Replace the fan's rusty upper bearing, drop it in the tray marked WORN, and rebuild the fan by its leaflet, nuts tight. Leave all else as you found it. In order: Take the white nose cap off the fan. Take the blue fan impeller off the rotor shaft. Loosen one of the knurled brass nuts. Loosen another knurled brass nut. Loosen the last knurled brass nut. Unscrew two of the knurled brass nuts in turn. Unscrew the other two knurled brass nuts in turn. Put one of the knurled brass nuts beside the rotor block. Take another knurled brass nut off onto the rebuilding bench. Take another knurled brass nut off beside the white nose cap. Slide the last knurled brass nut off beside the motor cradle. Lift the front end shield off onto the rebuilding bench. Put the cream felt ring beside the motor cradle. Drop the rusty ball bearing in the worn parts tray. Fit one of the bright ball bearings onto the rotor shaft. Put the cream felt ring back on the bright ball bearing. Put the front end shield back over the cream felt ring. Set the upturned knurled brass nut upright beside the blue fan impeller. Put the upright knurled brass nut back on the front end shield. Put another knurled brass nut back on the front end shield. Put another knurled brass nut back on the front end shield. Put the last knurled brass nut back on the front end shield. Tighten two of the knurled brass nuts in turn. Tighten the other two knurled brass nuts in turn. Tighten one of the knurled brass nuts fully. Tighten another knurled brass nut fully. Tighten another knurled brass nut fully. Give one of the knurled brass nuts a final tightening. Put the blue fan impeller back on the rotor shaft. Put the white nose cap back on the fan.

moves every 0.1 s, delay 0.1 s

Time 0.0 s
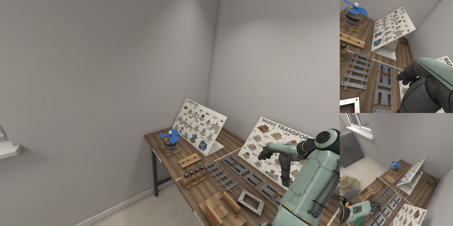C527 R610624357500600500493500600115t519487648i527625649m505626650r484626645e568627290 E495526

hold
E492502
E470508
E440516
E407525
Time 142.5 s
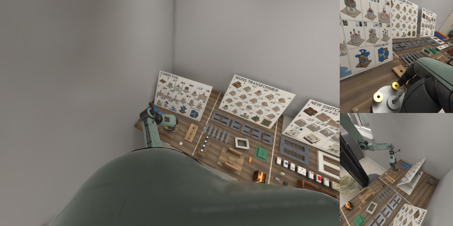C558 R498725368499598520600500505059t520503649i519610650m508552590r486549580e488662268 E483557

R501499499500475500500t498503500i501499500m500500499
R501499499500473500500t494509500i502494501m500500498r500500498
R502500499501473500500t493516500i503486501m500499496r500500496
R502500499501475500500t495515501i502487502m500500497r500500498
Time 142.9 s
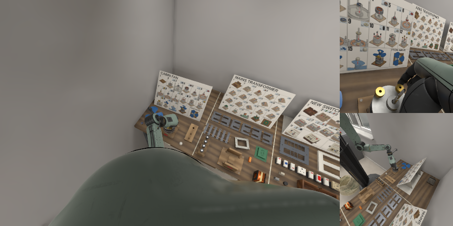C558 R498725368492598518592500540063t523500648i519612649m508552589r486549579e491664258 E483557

R502500499501485500500t502504500i500497500m500500501r500500501
R501500500501497501500t506495500i498504499r500500503
R498500501500510501500t506492500i498506499m500500503
R498500501500520500500
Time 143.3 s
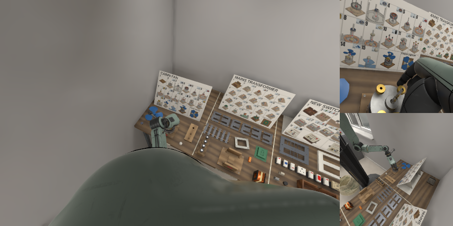C558 R498725368489598517584500554059t521503648i519610650m508552589r486548579e492665253 E483557

R498500501500525499500t503497500i500503500
R498500501500527500500t502497500i500504500
R499500501500527500500t500495500i500505500
R499500500499524500500t495504500i501496500
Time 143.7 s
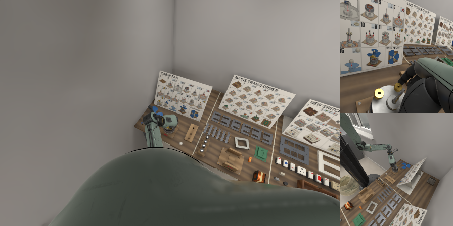C558 R498725368496598521598500519068t524497648i518616649m508552590r486549579e490664261 E483557

R499499500499514500500t495509500i501490500
R499499500499503500500t496514500i501487500
R501499500499490500500t499505501i500495501
R502499499500480500500t500508501i501491502m500500497r500500497
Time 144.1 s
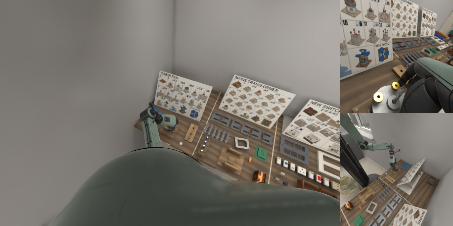C558 R497725368499598520600500505057t520504649i519609649m508552590r486549579e488662268 E483557

R501499499501475500500t498513500i502485501m500500496r500500496
R501500499500474500500t495517500i503484501
R502500499500473500500t492517500m500500496r500500497
R502500499501475500500t494514500i502487501
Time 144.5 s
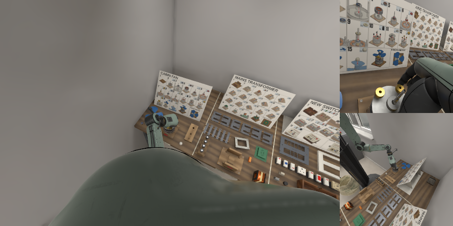C558 R497725369492598518592500540062t525501649i519610650m508552586r486549576e491664259 E483557

R502500497501485500500t500504500i499498500m500500501r500501500
R502500498500497500500t506497500i497506499r500500502
R500500499500510500500i497507499
R499500500501520500500t504495500
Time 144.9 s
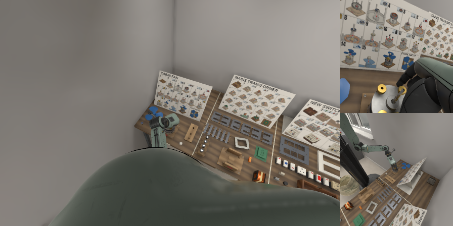C558 R498725368489598517584500553059t522502649i519609650m508552586r486549576e492665253 E483557

R498500501500525500500i499503500
R498500501500526500500t502497500i499503500
R499500501500526500500t502496500i500504500
R499500500499524500500t495503500i502498500m500501503r500500503
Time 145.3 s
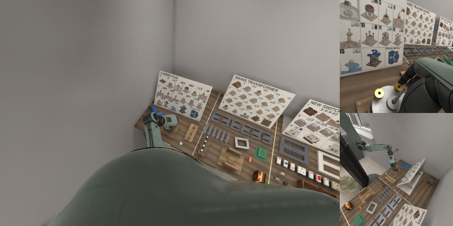C558 R498725368496598521598500520067t525497649i517615650m508552586r486549576e490664261 E483557

R499500500499515500500t495508500i502493500
R499500500499503500500t495513500i501489500
R500499500499490500500t498503500i500497500m500500501
R501499500500480500500t500506501i501493501m500500499r500500499
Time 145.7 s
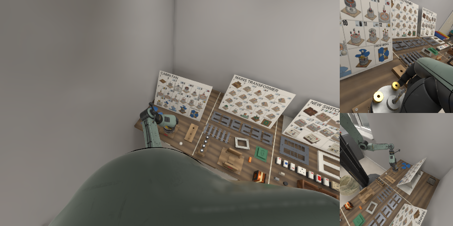C558 R497725368499598521600500505058t521504649i519610649m508553589r486549579e488662268 E483557

R502499499500475500500t498511501i502487502m500500496r500500496
R502500499500474500500t497516500i503483501
R502500499501473500500t492516500m500500496r500500496
R502500498501475500500t493513500i502488501
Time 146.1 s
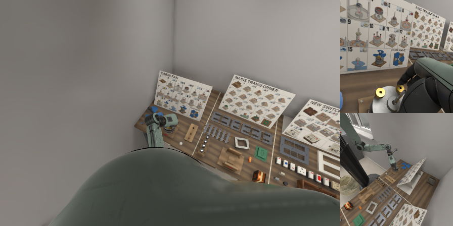C558 R497725369492598519592500540061t526501649i520609650m508553585r486549576e491664259 E483557

R503501496500485500500t498502500i498500500m500500501r500500501
Rt503494500i497513499m500500502
Ri497513499r500500502
Rt502495500i498509499
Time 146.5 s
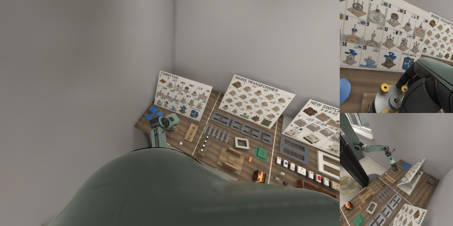C558 R498725369488598517583500556058t525503649i520607650m508553586r486549576e493665253 E483557

Ri499504500
Rt500496500i500504500
Rt500496500i500504500
Rt497497500i501503500m500500502r500500502
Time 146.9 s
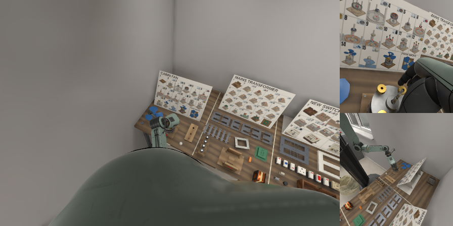C558 R498725368488598517583500556067t526498649i518614650m508553586r486549576e493665253 E483557

R499500500500506500500t495499500m500500503r500500503
R498500500500517499500
R498500500500524499500t497500500i501500500
R498500501500526499500t498500500
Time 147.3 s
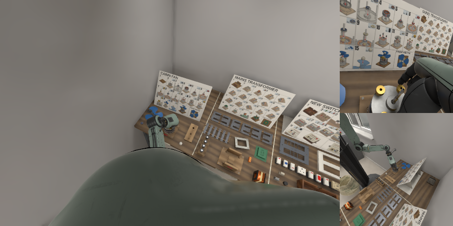C558 R497725368492598519591499541070t521495649i519617650m508553589r486549579e491665255 E483557

R498500501500526500500
R498500501500526500500
R499500500499519500500t499502500i500496500
R500499500499509500500t500506500i500492500
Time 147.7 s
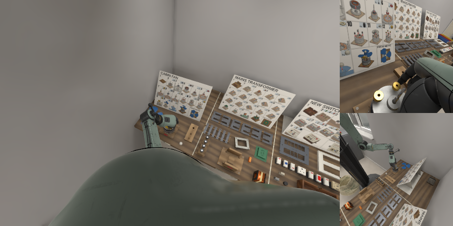C558 R497725369500598522600499504070t520495649i519616650m508553589r486549579e488663266 E483557

R501500500499496500500t500509500i500490500
R501500499499484500500t500510500i500495500
R501500499500477500500t500499500
R501499500501474500500t498502500i501493501m500499499r500500499
